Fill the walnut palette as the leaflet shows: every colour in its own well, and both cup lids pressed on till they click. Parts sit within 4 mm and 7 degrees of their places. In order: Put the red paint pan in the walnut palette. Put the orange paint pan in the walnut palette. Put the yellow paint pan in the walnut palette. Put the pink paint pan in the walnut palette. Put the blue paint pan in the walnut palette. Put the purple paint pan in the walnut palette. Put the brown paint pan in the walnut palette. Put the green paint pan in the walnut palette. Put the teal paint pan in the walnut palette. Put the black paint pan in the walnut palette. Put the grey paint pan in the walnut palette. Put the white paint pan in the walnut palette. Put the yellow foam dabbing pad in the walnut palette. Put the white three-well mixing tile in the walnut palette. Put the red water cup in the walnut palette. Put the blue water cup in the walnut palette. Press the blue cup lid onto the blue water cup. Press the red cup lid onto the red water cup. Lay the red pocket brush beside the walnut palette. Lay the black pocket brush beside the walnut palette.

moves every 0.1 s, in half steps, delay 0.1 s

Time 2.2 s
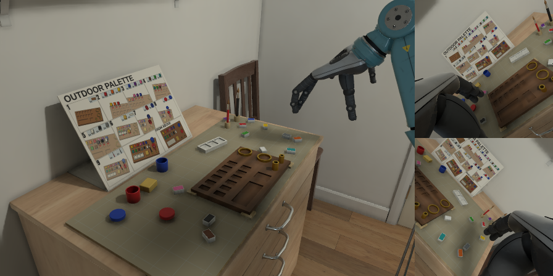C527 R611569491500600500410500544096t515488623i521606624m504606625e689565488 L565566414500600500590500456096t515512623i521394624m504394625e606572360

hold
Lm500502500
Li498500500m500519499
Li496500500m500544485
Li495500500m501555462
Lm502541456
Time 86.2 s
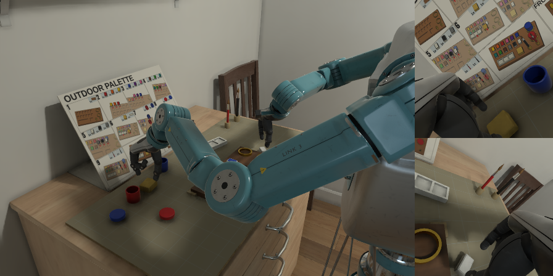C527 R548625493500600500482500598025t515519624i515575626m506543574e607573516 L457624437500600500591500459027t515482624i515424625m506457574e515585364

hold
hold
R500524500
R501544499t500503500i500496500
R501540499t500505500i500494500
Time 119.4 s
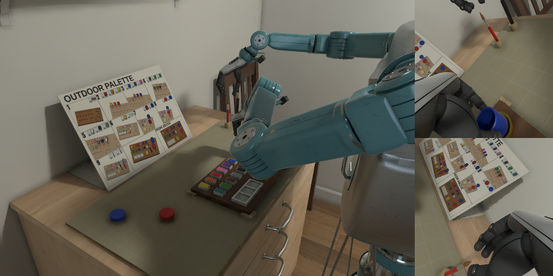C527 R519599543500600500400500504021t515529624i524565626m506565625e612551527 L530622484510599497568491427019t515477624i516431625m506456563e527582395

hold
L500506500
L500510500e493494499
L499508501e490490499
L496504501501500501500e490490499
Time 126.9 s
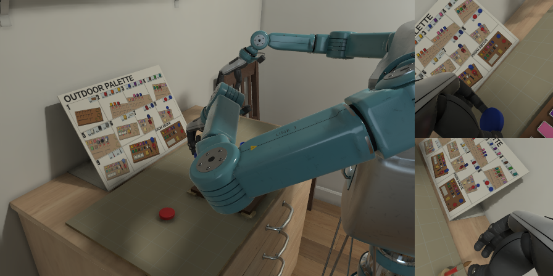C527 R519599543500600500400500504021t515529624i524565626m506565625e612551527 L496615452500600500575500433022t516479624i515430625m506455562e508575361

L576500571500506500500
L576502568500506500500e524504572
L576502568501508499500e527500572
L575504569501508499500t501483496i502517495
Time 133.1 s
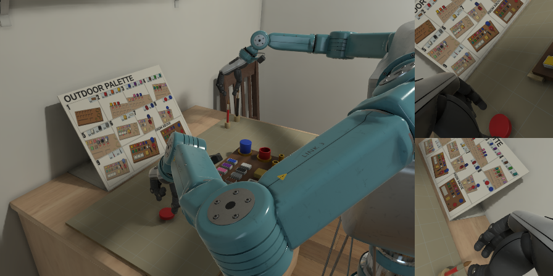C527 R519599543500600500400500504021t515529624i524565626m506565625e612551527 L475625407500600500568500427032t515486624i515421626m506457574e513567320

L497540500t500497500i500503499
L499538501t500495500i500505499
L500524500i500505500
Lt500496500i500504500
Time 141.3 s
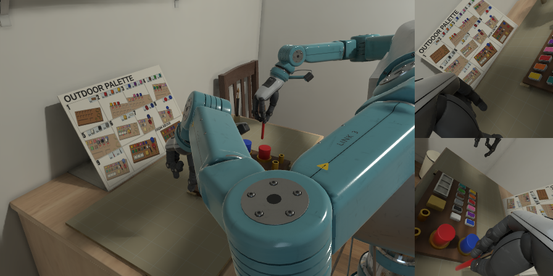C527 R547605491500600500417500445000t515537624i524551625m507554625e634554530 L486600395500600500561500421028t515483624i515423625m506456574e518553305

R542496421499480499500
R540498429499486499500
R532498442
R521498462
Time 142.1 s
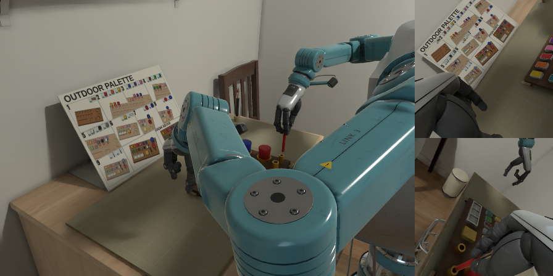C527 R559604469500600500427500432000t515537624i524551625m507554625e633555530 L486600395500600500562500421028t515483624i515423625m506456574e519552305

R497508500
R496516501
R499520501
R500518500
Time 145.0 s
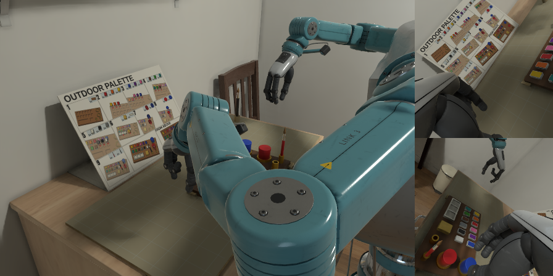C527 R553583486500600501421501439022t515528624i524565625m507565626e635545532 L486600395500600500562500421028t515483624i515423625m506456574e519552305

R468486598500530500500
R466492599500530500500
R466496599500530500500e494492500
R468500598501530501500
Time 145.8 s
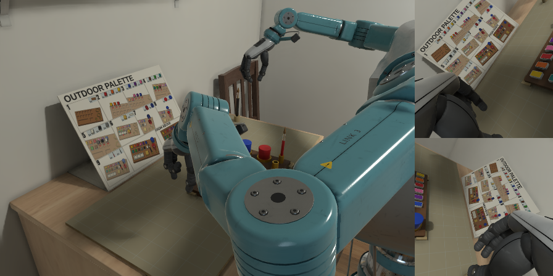C527 R539580529501600500402500479022t515528624i524564625m507565626e632544532 L486600395500600500562500421028t515483624i515423625m506456574e519552305

R468518598501528501500
R468528595501524501500
R469536588501518501500
R476546569503510500500
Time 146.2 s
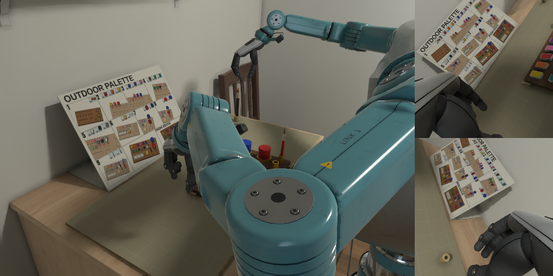C527 R532584549500600499400500499022t515528624i524564625m507565626e624545530 L486600395500600500562500421028t515483624i515423625m506456574e519552305

R484550547503504500500
R492534523
hold
R500502500
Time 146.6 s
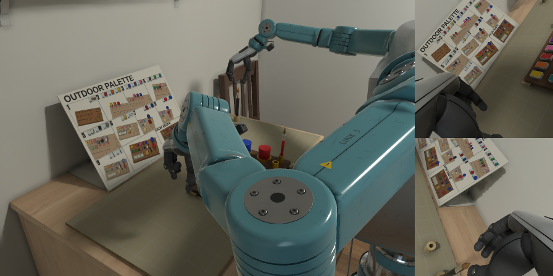C527 R529593560500600499400500503022t515528624i524564625m507565626e615548528 L486600395500600500562500421028t515483624i515423625m506456574e519552305

hold
hold
R500536500e503508500
R503572500
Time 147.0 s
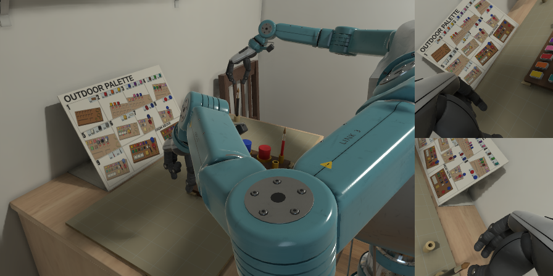C527 R529593560500600500400500503022t515528624i524564625m507565626e616548528 L486600395500600500562500421028t515483624i515423625m506456574e519552305

R503578500
R501562499t500503500i500497500m500497500
R501544499t500505500i500495500m500494500
R500532500t500505500i500495500
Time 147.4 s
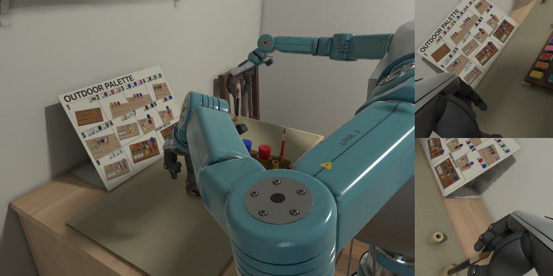C527 R529607560500600500400500503021t515529624i524564625m507564626e616554527 L486600395500600500562500421028t515483624i515423625m506456574e519552305

R500518500t500505500i500494500m500494500
Rt500505500i500494500m500494500
R500498500t500504500i500494500m500494500
R500496500t500501500i500494500m500494500
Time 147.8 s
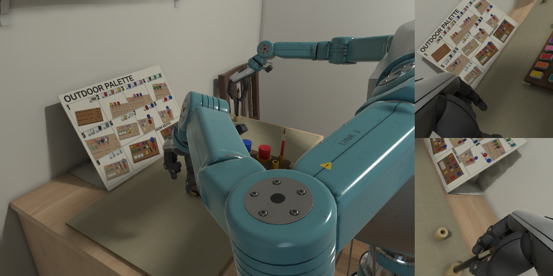C527 R529612560500600500400500503007t515535625i524557626m507557626e615556526 L486600395500600500562500421028t515483624i515423625m506456574e519552305

R500486500t501504499i499498499m499498499
R500472500t501505498
R500454500
R501444496m500500499
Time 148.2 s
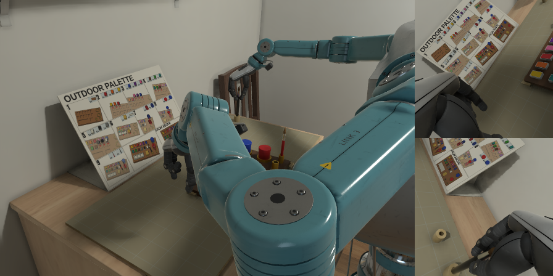C527 R529608560500600500400500503005t515535625i524555626m506554626e616555527 L486600395500600500562500421028t515483624i515423625m506456574e519552305

R506446475500496500500t500504499i499497499
R513458448499492499500
R518470419499488499500e548484514
R521478402500484500500e551486511
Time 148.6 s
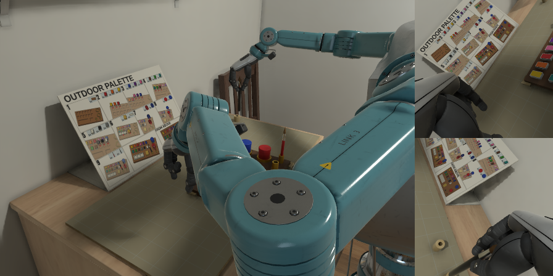C527 R531598554500600500400500501005t515536624i524556626m506555625e620551529 L486600395500600500562500421028t515483624i515423625m506456574e519552305

R524484394499482501500e545492508
R524488391497482500500e537496506
R524494391499482499500e527496504
R523494393499482499500
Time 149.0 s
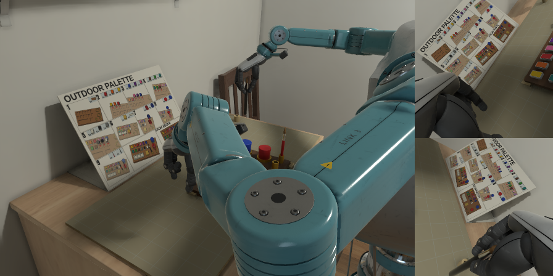C527 R535594533499600500401499489005t515536624i524556626m506555625e630548531 L486600395500600500562500421028t515483624i515423625m506456574e519552305

R524494391499482499500
R524496391499482499500
R524498391497480500500
R525500393497480500500
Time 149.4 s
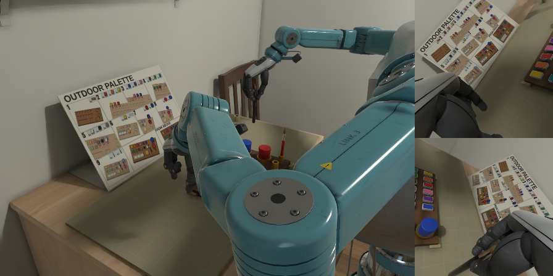C527 R540593510500600501403500476005t515536624i524556626m506555625e633548531 L486600395500600500562500421028t515483624i515423625m506456574e519552305

R525500393499482499500
R524500391500482500500
R525500393500482500500
R525502395499484499500e463504494
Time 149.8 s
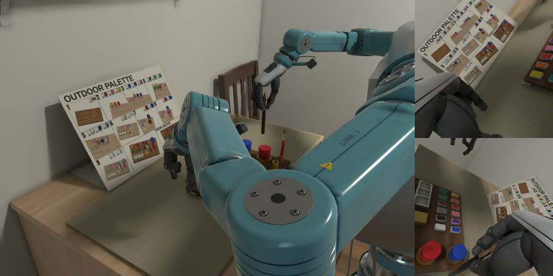C527 R545592487500600500407500463005t515536624i524556626m506555625e631550531 L486600395500600500562500421028t515483624i515423625m506456574e519552305

R523504401499486499500
R520506412500490500500
R517510429497494500500
R511510449
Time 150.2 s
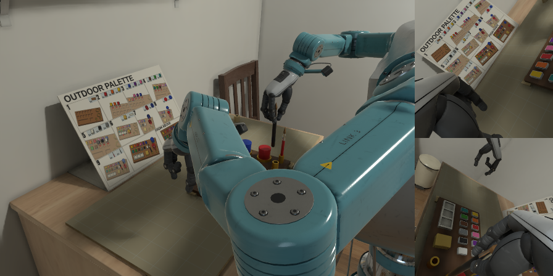C527 R550593466500600501411500454005t515536624i524556626m506555625e622551529 L486600395500600500562500421028t515483624i515423625m506456574e519552305

R506506472
hold
hold
hold
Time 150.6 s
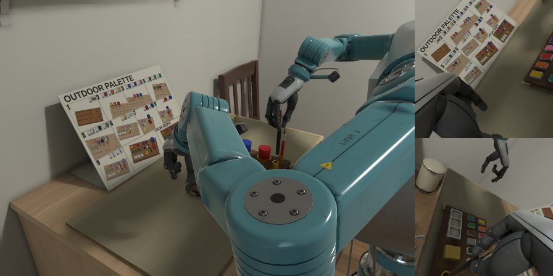C527 R552595459500600499412500453005t515536624i524556626m506555625e618554528 L486600395500600500562500421028t515483624i515423625m506456574e519552305

R499500496
R494504492
R496522493
R499536499
R500534500501500501500
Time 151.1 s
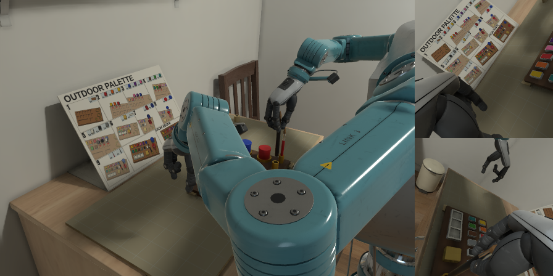C527 R551596458500600499412500453005t515536624i524556626m506555625e617555527 L486600395500600500562500421028t515483624i515423625m506456574e519552305

R500524500
R503522503497500503500
R506522508492500506500
R506514508
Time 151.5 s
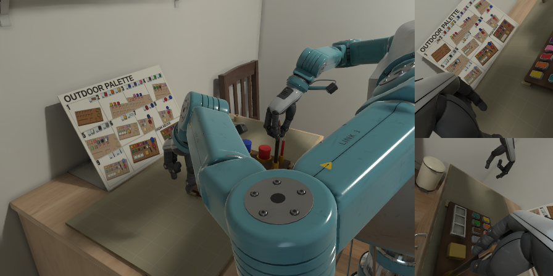C527 R551603458499600499412499453005t515536624i524556626m506555625e619559527 L486600395500600500562500421028t515483624i515423625m506456574e519552305

hold
R499500499
hold
Rt499503499
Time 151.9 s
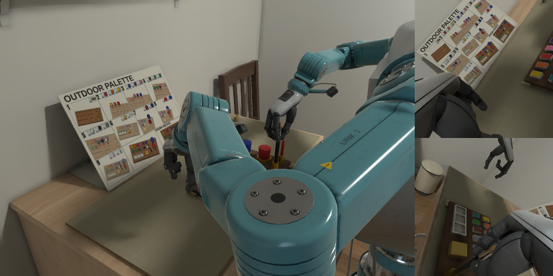C527 R552604459497600496412496453005t515536624i524556626m506555625e622560527 L486600395500600500562500421028t515483624i515423625m506456574e519552305

R500506500t500510497i499494498m500496498
R500516500t501520493i498489496m500491496
R500518500t501510497i499495498m500496498
Rt501499500i500501500m499500500
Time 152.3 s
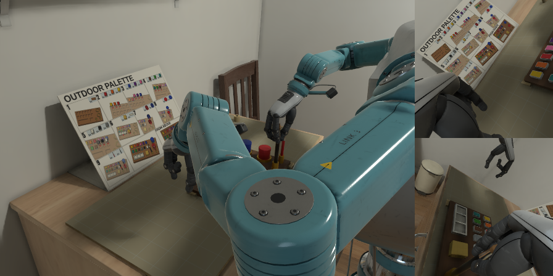C527 R552606459497600496412496453003t514537624i524555625m506555625e622561527 L486600395500600500562500421028t515483624i515423625m506456574e519552305

Rt500497500i500502500m499501500
Rt500497500i500503500m500502500
Rt500497500i500503500m500503500
Rt500497500i499503500m500503500
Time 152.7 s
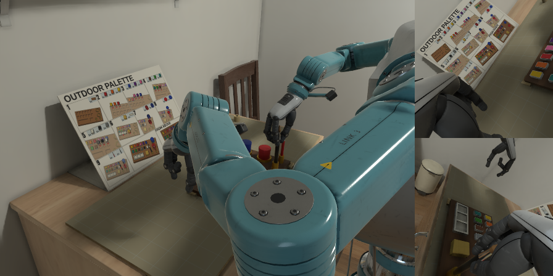C527 R552607459497600496412496453007t514534624i524557626m506556625e622561527 L486600395500600500562500421028t515483624i515423625m506456574e519552305

R500488500t501494500i499508500m500508500
R500468500t501496500i500507500
R500442500e490464507
R500416500e487448510
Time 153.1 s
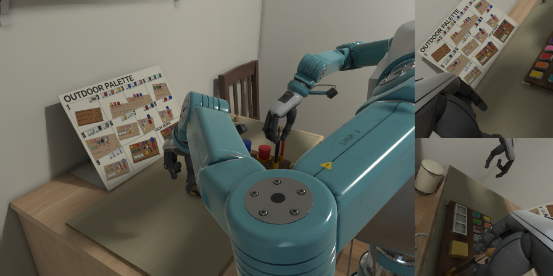C527 R552604459497600496412496453019t515529624i523564625m506563625e622560527 L486600395500600500562500421028t515483624i515423625m506456574e519552305

R500414508m500501500
R500434523
R499472547
R497512574
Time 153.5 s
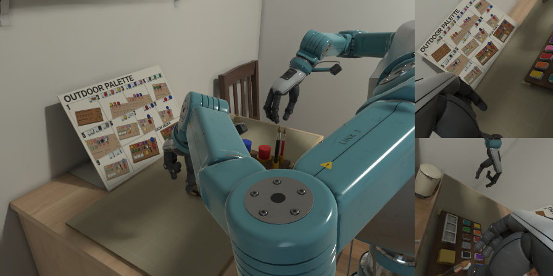C527 R552588461497600496412495453022t515529624i524566626m506565625e621550529 L486600394500600500562500421028t515483624i515423625m506456574e519552305

R497536591
R499544595
R499544595
R497544593
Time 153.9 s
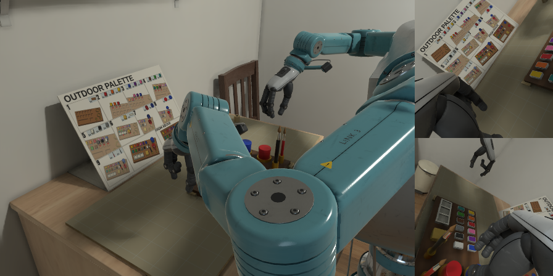C527 R551593478497600496412495453022t515529624i524566626m506565625e634550531 L486600395500600500562500421028t515483624i515423625m506456574e519552305

R497544593
R497546593
R497548585
R499548566
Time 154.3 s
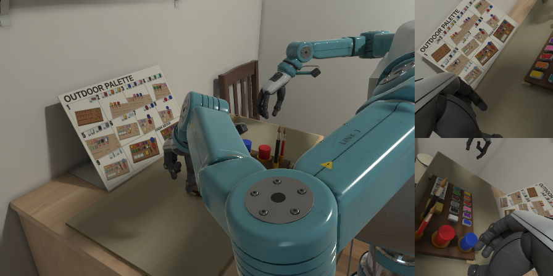C527 R551603498497600496412495453022t515529624i524566626m506565625e642552531 L486600395500600500562500421028t515483624i515423625m506456574e519552305

R497536542
R499516518
R500504503
hold
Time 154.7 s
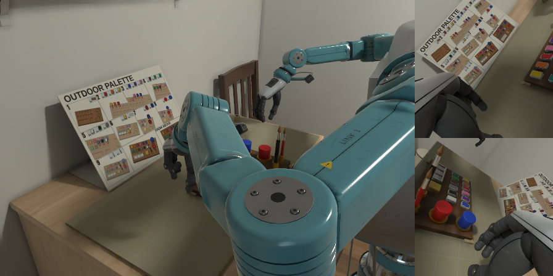C527 R551610508497600496412495453022t515529624i524566626m506565625e642554530 L486600395500600500562500421028t515483624i515423625m506456574e519552305

hold
hold
hold
hold
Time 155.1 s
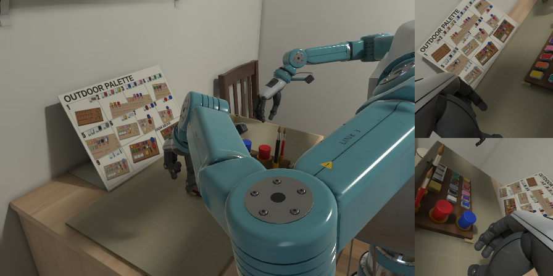C527 R551610508497600496412496453022t515529624i524566626m506565625e643554530 L486600395500600500562500421028t515483624i515423625m506456574e519552305

hold
hold
hold
hold
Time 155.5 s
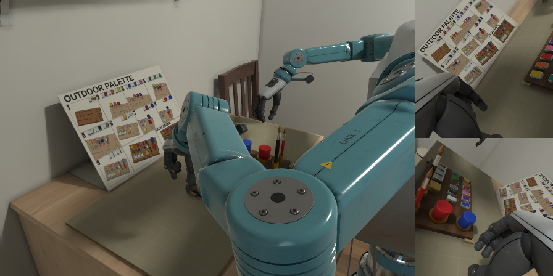C527 R551610508497600496412496453022t515529624i524566626m506565625e643554530 L486600395500600500562500421028t515483624i515423625m506456574e519552305

done
